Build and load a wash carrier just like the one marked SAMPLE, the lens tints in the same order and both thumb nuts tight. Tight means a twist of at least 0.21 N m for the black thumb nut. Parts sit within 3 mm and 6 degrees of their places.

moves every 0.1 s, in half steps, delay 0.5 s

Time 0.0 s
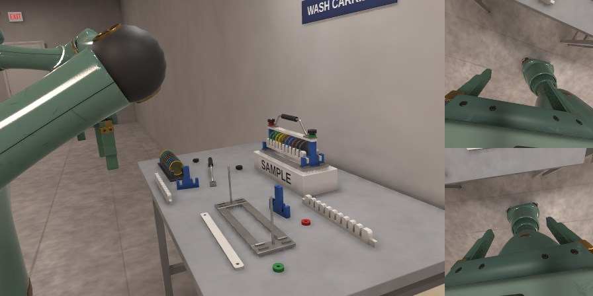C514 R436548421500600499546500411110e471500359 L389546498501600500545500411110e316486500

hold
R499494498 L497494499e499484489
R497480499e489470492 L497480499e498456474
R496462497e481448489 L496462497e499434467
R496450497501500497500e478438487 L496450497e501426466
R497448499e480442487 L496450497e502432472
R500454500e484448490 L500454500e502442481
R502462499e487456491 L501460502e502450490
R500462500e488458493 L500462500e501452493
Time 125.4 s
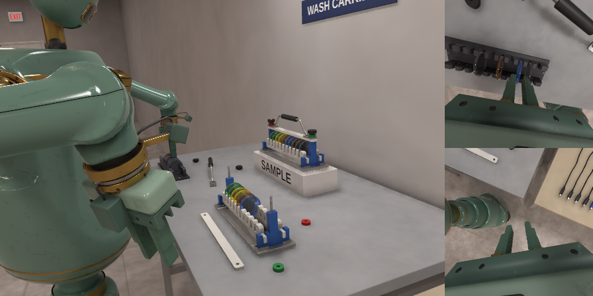C514 R474563351516596525584500446026e406513296 L441591585501600500536499407014e380502563

L499498498499500498486
hold
L500500500
hold
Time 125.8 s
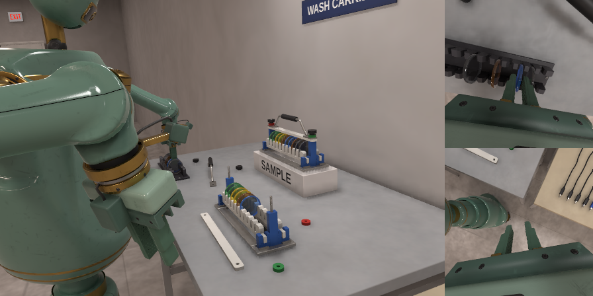C514 R474563351516596525584500446026e406513296 L441597585501600500536500407014e382505564

L500498500
L500482500
L500462500e487488491
L500444500e483482488
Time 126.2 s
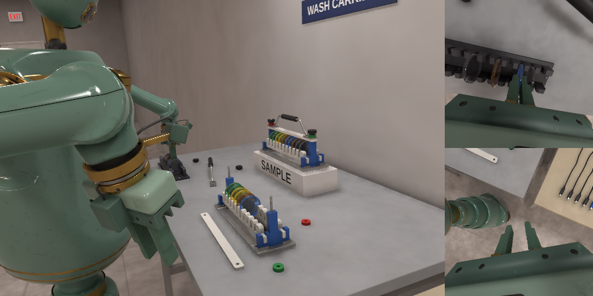C514 R474563351516596525584500446026e406513296 L441597585501600499536499407004e382505564

L500436500e485476487
L500444500e491478491
L500460500501500502500
L500478500
hold
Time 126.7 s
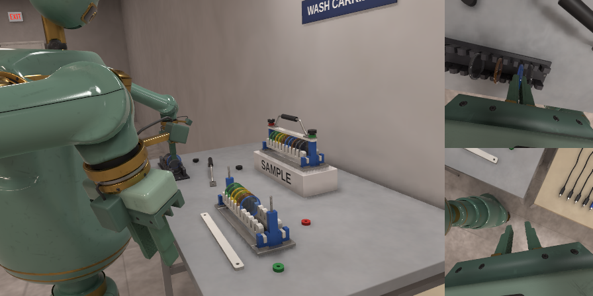C514 R474563351516596525584500446026e406513296 L441592585501600500536499407004e381504563

hold
hold
hold
L503478496
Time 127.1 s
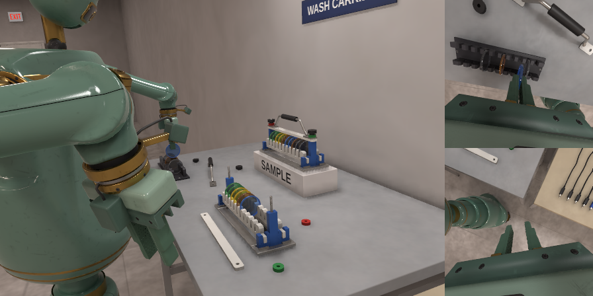C514 R474563351516596525584500446026e406512296 L441581585501600500536500407004e378499561

L509454491
L527438469
L548434447e519470502
L566450427e536478514
L577470413e554484524
L581484406e569492531
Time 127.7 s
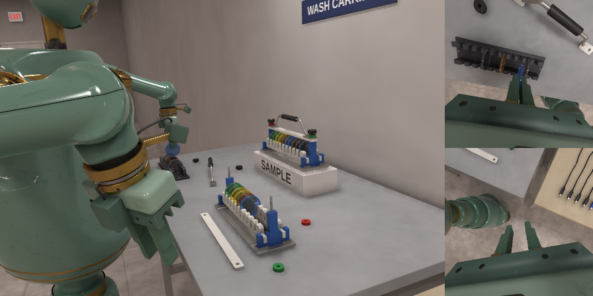C514 R474563351516596525584500446026e406513296 L441579585501600500536500407004e378498561

L582492404e583504532
L580494400e588516533
L579494398e596528533
L574494397e605542528
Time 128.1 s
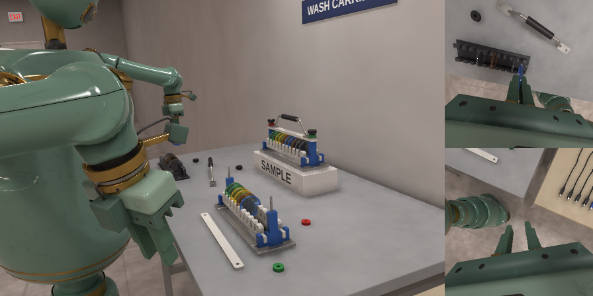C514 R474563351516596525584500446026e406513296 L450567575501600501536500407004e382491561

L571496396e614564524
L567496393
L565494392
L559494390
